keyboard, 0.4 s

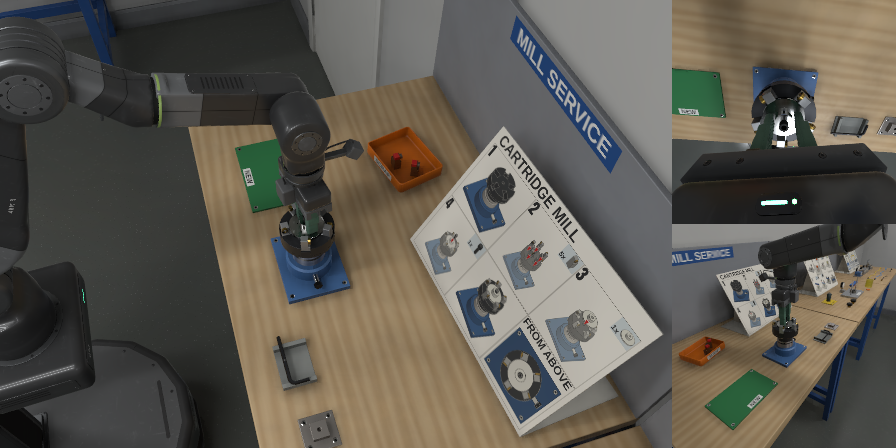R -55 877 658, 0 100 0, 45 0 -89, 29. Camera 1025, 0 80 59, 100 0 0

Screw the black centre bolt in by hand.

> a2 r13
